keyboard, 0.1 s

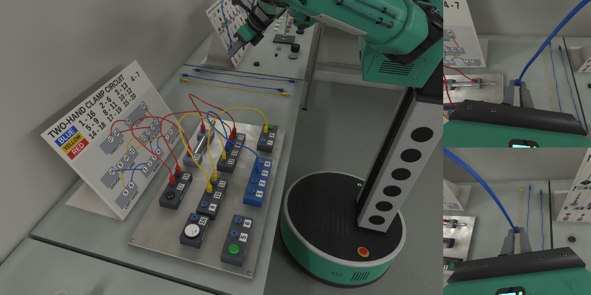R 116 421 1225, -59 81 4, 8 1 100, 12. L 37 413 993, -52 81 28, 48 0 88, 12. Base. Camera 684, 0 65 76, 100 1 0

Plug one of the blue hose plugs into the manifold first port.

R> x12 L> x12 B -5 17 0.0
